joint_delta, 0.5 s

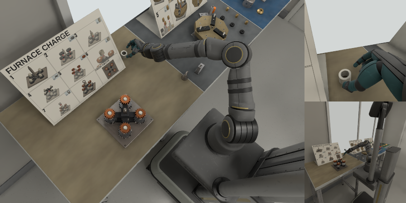R joints 45 55 51 95 56 -24 -35, 660 -27 39, 45 46 -77, 72 -70 0, 29, tips 13 10 104, 13 67 105, 5 37 62. Torso joints 529. Base. Camera 192 429 912, 21 -36 -91, -73 -68 10

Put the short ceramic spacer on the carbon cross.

R464544488461475484511494t500503500i500498500m500500500 B500500500
